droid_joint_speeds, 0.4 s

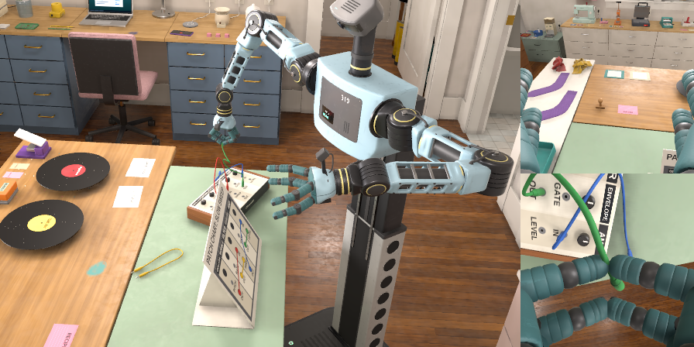R joints -7 111 -61 100 125 -23 21, 212 -571 202, 2 2 -100, 68 -73 0, 0, tips 19 -7 110, 19 9 109, -19 6 109, -19 -5 109. L joints 75 99 -69 120 -61 15 -113, 544 328 631, 88 -45 -15, -45 -89 0, 112, tips 19 66 131, 19 -66 131, -19 -66 131, -19 66 131. Torso joints 933. Base. Camera 1134 1234 1374, -43 -72 -54, -86 50 2

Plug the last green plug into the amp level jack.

[-0.03, 0.13, -0.19, 0.25, 0.15, 0.45, 0.34, 1.00, 0.000, 0.000, 0.000, 0.000, 0.000, 0.000, 0.000, 0.000, 0.000, 0.000, 0.000, 0.000, 0.00, 0.00, 0.00, 0.00, 0.00, 0.00, 0.00, 0.00, 0.000, 0.000, 0.000, 0.000, 0.000, 0.000, 0.000, 0.000, 0.000, 0.000, 0.000, 0.000, 0.000, 0.000, 0.000, 0.000]
